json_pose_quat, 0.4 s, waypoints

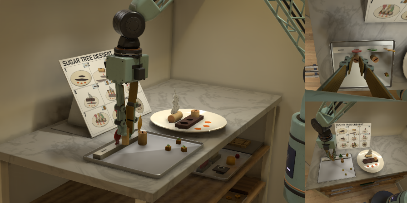R 758 348 89, 0 0 -100, -57 -82 0, 24. Base. Camera 583 1933 608, 6 -96 -26, -100 -7 4
{"arm": {"position": [0.758, 0.348, 0.089], "rotation": [0.001, -0.954, 0.299, -0.001], "gripper": 0.024}, "base": [0.000, 0.000, 0.000]}

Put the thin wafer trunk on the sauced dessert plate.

{"arm": {"position": [0.703, 0.324, 0.110], "rotation": [0.002, -0.965, 0.261, 0.000], "gripper": 0.022}}
